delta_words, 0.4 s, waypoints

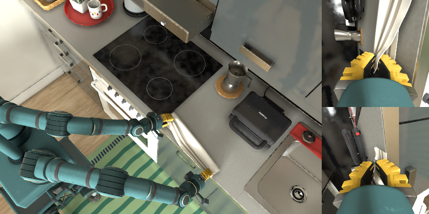R 256 1290 308, 71 38 60, -29 93 -24, 1. L 86 1293 580, 84 38 39, -34 93 -16, 0. Camera 2226, 3 89 45, 100 -3 0

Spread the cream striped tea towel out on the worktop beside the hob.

R right 21 up 10 away 14 cw 1 open 1 L right 7 up 11 away 8 cw 1 close 1
